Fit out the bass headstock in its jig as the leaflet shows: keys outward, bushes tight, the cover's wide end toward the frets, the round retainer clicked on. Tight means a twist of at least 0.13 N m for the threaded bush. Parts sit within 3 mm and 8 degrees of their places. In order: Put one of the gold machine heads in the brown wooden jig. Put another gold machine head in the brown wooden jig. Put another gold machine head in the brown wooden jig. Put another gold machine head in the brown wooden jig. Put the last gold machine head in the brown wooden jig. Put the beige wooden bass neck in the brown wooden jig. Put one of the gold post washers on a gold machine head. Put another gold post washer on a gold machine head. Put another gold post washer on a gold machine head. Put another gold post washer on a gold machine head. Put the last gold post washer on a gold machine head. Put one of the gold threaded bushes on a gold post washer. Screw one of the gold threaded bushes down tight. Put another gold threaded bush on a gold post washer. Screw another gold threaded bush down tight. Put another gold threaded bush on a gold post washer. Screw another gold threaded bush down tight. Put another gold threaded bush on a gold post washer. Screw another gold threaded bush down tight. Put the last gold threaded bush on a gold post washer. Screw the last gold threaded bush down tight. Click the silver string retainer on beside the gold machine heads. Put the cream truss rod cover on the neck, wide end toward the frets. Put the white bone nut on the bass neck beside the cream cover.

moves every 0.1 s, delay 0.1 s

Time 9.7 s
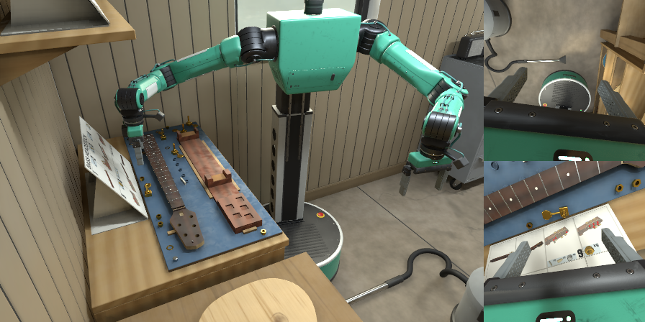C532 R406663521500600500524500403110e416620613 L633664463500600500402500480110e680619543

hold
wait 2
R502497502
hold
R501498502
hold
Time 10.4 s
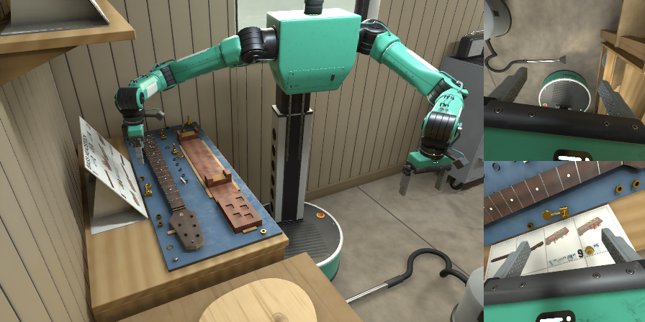C532 R406663521500600500524500403110e416620613 L633664463500600500402500480110e680619543

hold
R501505501500506500460
R501512501499514499460
R501519501499522499460
R501524501500527500460
R501527501500530500460
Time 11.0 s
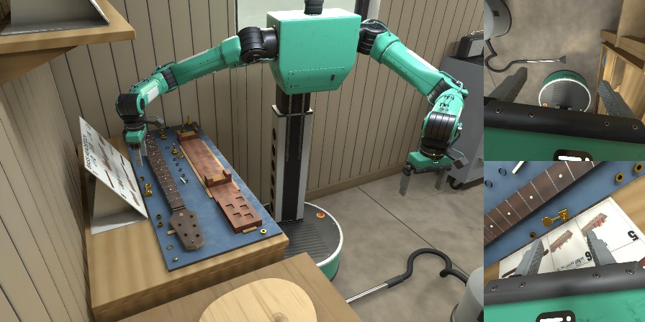C532 R406670521501600500499500400057e417623614 L633664463500600500402500480110e680619543

R501528501499531500478
R501530501500524500500
R501530501500515500500
R501526501
R500521502
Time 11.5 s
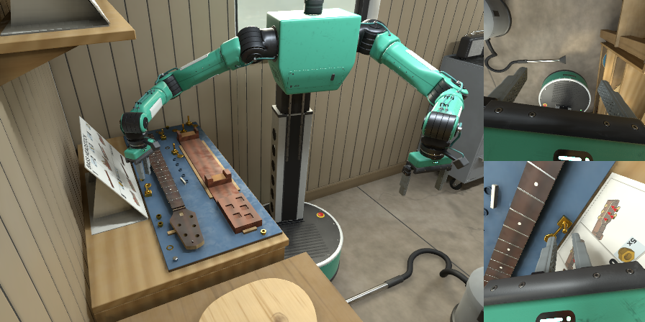C532 R406687521501600500457500410024e420630614 L633664463500600500402500480110e680619543

R500511501
hold
R501498501
hold
R501501501500501500500
R500510501
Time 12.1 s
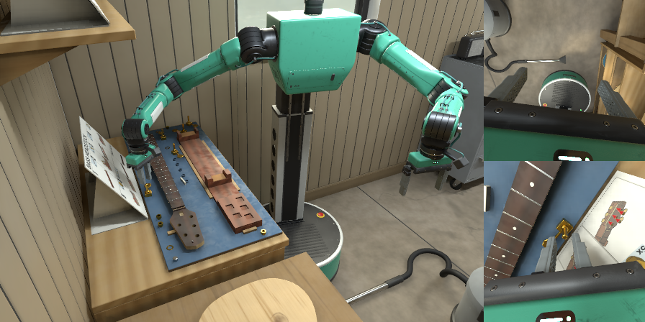C532 R406691521500600500458500409024e421632614 L633664463500600500402500480110e680619543

R500519501
R501522501
R501519501
R501510502
hold
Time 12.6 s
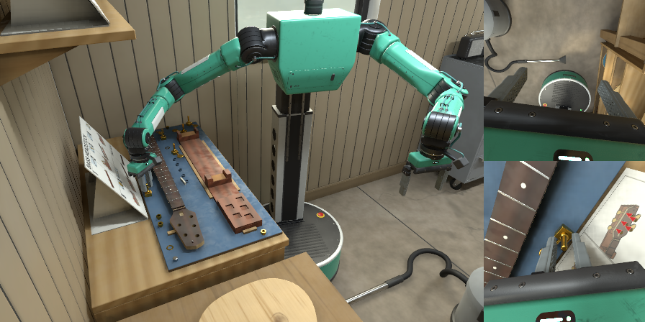C532 R406701521501600500457500410024e422634612 L633664463500600500402500480110e680619543

hold
R501499501499500500476
hold
hold
hold
